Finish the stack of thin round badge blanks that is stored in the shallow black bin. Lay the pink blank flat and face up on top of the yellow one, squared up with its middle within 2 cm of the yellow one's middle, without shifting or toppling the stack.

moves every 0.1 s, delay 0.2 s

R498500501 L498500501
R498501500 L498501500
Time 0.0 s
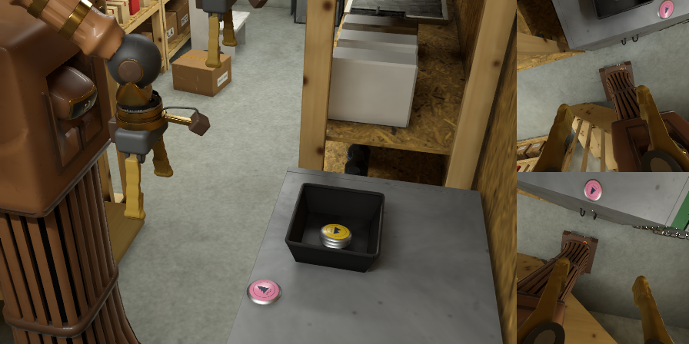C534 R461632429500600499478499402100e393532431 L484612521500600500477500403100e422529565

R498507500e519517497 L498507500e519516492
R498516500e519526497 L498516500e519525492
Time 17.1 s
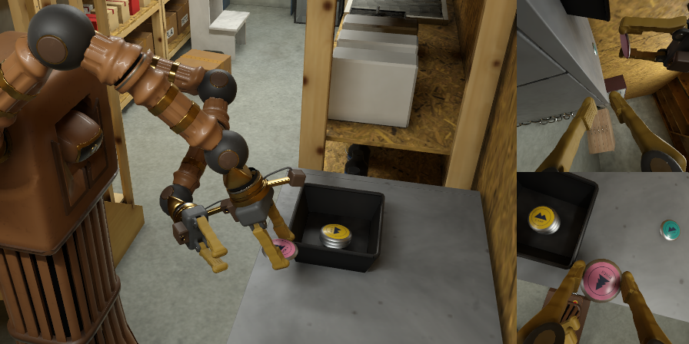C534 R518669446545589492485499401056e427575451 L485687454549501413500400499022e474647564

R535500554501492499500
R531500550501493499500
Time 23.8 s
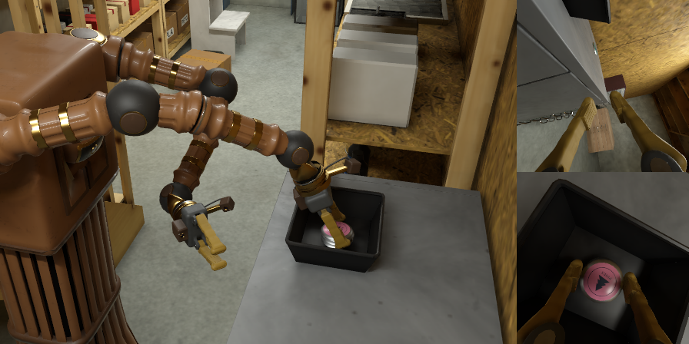C534 R545687475547588499500499400074e446609463 L484687455548501412500400499024e474647565

R493486501
R489475500
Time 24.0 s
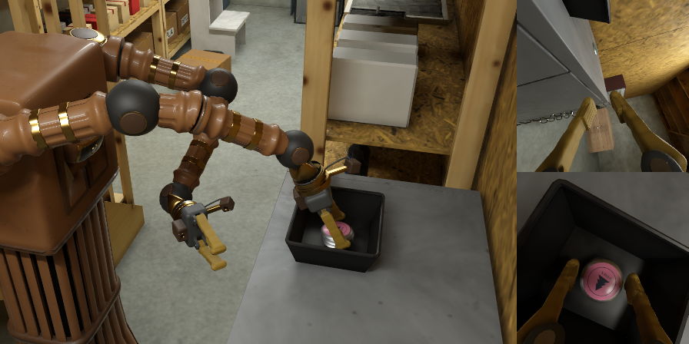C534 R545687475547589499500499400074e446609463 L484687455548501412500400499024e474647565

R482465500
R477459499
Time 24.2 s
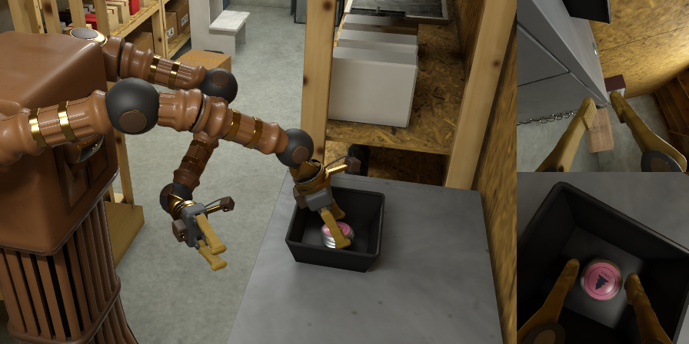C534 R545686475547588499500499400074e445608464 L484687455548501412500400499024e474647565

R474459500
R476465501
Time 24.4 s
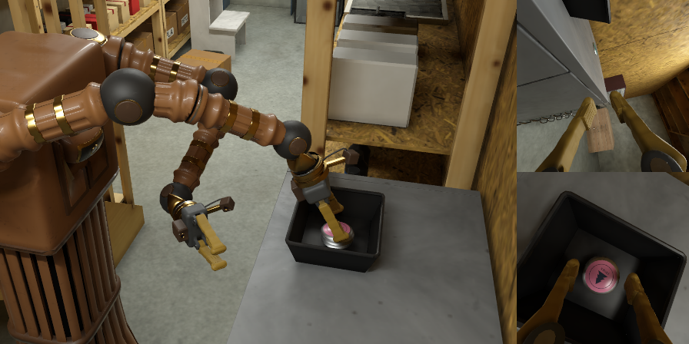C534 R542678475547588499500499400074e442598463 L485687455548501412500400499024e474647565

R480474502 L498499500
R486483502
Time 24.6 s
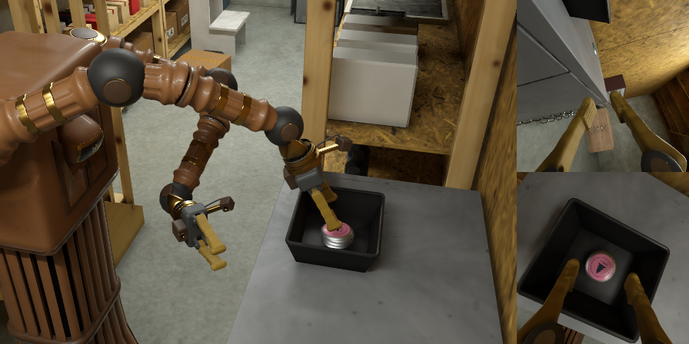C534 R538671475547588499500499400074e438590463 L484687455548501412500400499024e474647565

R491491501
hold
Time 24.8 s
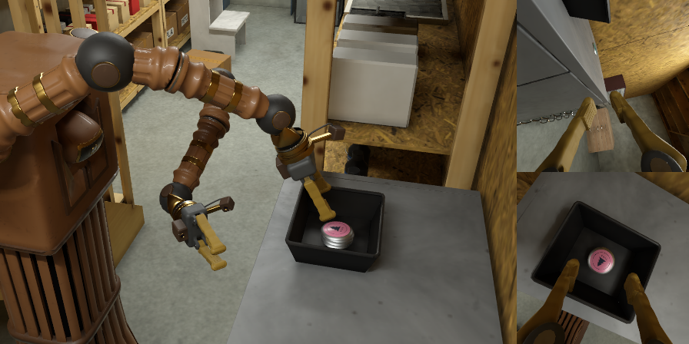C534 R536668475547588499500499400074e437588463 L484687455548501412500400499024e474647565

hold
hold
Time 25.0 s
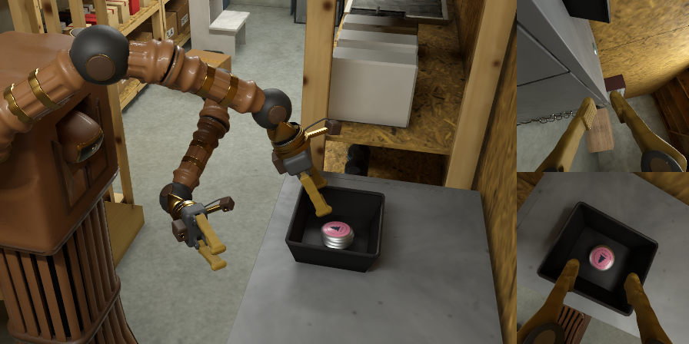C534 R534666475547588499500499400074e435586463 L484687455548501412500400499024e474647565

hold
hold
